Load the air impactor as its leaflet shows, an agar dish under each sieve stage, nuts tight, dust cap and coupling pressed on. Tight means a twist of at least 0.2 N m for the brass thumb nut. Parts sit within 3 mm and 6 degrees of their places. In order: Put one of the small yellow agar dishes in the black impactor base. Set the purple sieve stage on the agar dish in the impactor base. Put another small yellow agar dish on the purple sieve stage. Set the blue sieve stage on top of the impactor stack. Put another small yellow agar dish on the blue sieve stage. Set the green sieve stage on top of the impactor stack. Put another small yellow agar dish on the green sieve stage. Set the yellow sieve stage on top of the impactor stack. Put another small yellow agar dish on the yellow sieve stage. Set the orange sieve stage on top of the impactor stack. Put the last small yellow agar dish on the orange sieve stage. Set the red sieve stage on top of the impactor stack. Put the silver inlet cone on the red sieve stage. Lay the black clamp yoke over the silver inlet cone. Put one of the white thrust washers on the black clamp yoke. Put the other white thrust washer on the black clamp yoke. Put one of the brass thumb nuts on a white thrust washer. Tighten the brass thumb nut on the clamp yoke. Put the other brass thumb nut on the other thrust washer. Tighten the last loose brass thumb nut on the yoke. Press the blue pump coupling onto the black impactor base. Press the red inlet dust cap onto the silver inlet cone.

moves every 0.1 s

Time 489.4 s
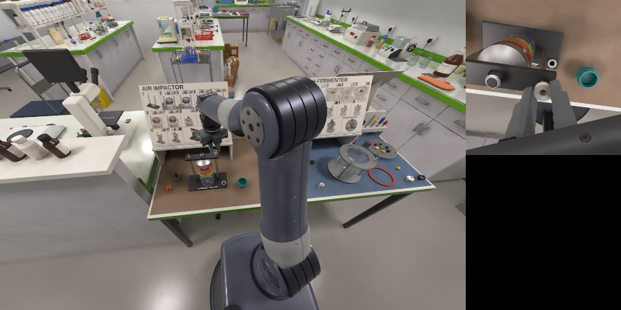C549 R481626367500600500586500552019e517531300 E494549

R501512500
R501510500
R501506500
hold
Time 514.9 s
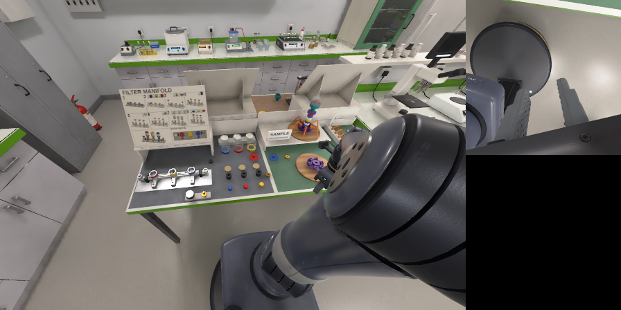C549 R579624321500600500586500552034e533523265 E494549

B508424502
B508425501
B507425501
B506426502
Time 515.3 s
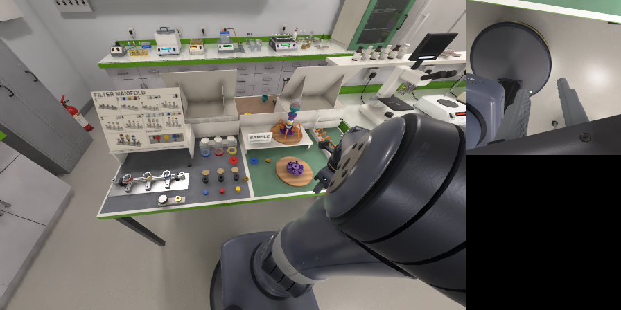C549 R579624321500600500586500552034e533523265 E494549

B507426502
B507428501
B507430501
B506431501
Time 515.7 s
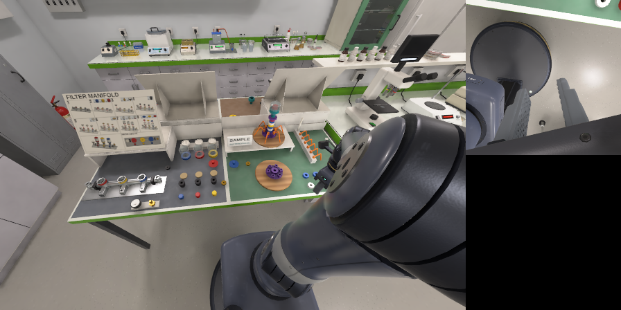C549 R579624321500600500586500552034e537523265 E494549

B506433501
B506435501
B506437502
B506439502
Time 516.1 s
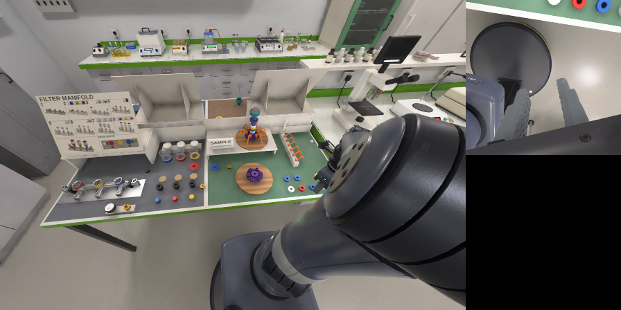C549 R579624321500600500586500552034e533523265 E494549

B506442501
B505444501
B505446501
B505450501
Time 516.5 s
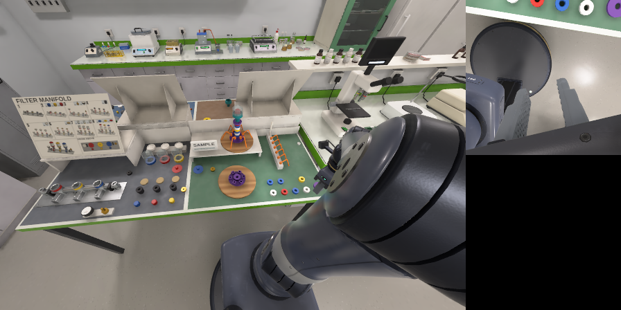C549 R579624321500600500586500552034e536523265 E494549

B504453501
B504455501
B504459501
B503462500
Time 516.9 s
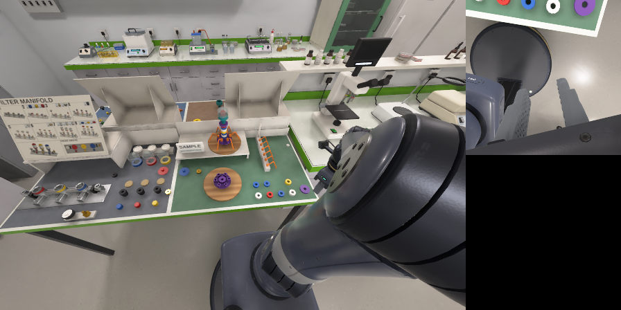C549 R579624321500600500586500552034e533523265 E494549

B503466500
B503469501
B503473501
B502477500
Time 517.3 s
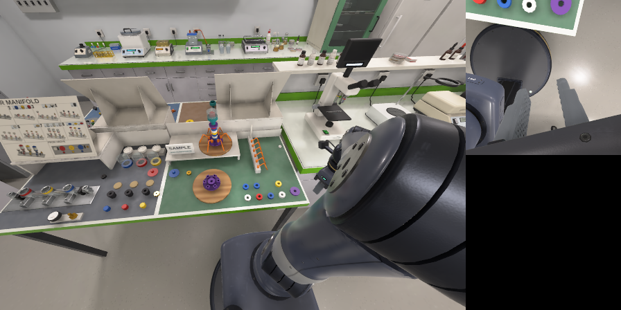C549 R579624321500600500586500552034e533523265 E494549

B502480500
B501483501
B501487501
B501491500
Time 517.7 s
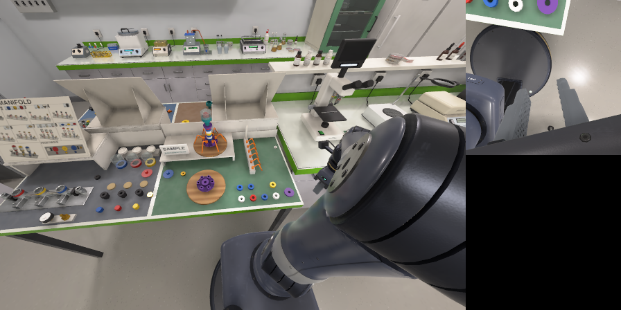C549 R579624321500600500586500552034e533523265 E494549

hold
hold
hold
R499504510500505500500
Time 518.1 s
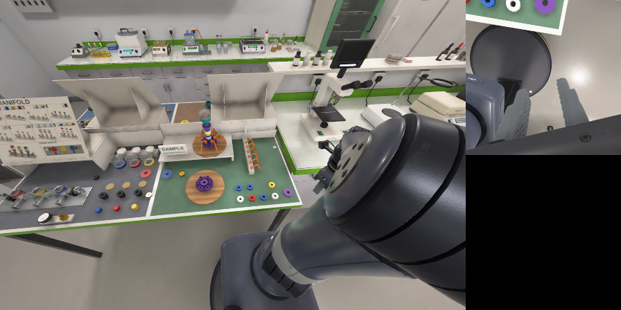C549 R579624321500600500586500552034e533523265 E494549

R498508522501510500500
R497510532501515500500
R497511537501517499500
R497512538502518499500
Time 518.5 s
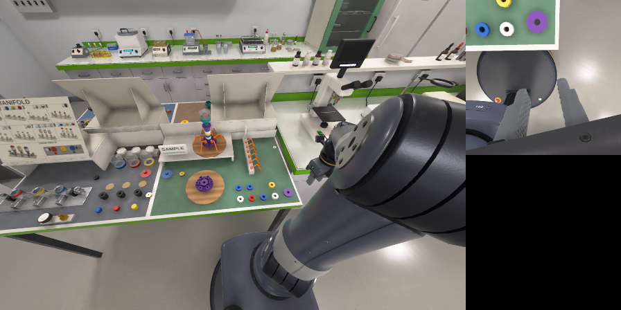C549 R578628334501600501594499533034e539523274 E494549

R497512539502519499500
R497513539502519500500
R498514540502519500500
R498513540502519499500
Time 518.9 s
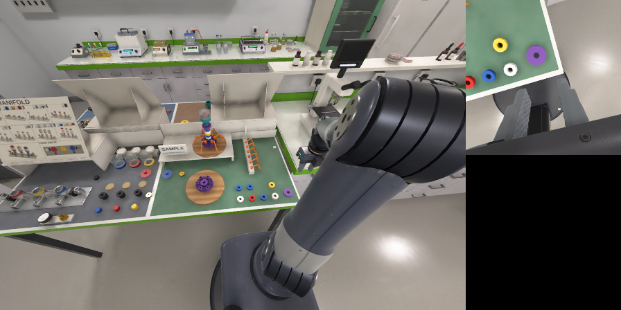C549 R577634351502600502600498505034e545526288 E494549

R497512540502519499500
R497512540502519500500
R498513540502519500500
R497513539502519499500
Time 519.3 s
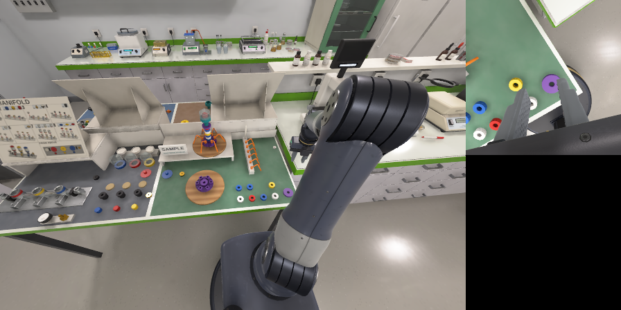C549 R576640368504600503597497476034e549531303 E494549

R496512538502519499500
R496512539502519499500
R497512538502518499500
R497512539502519500500
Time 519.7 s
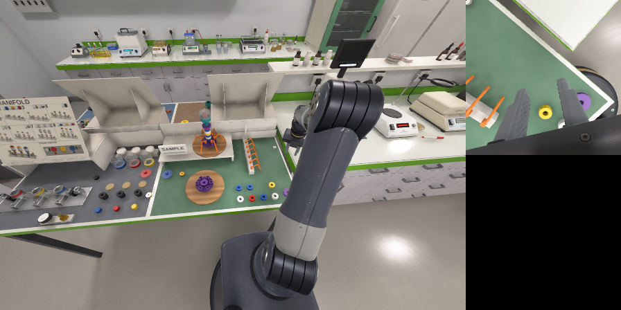C549 R574645385507600504587496450034e550539316 E494549

R497512540503519500500
R497513539502518499500
R496513539502519499500
R497513538502519499500
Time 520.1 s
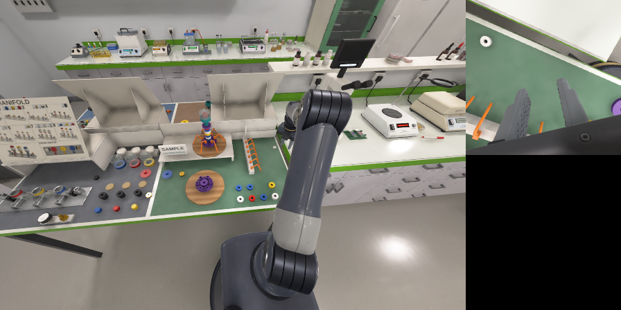C549 R573651403509600504569497427034e550550329 E494549

R497513538502518499500
R497513537502518500500
R497513535502519500500
R498514530502519499500
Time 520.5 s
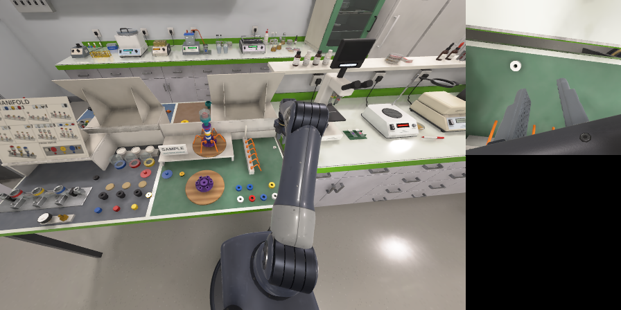C549 R571657419510599503545498411034e550564341 E494549

R499517526502519499500
R500522522502518499500
R500526518501517499500
R500524511501513499500
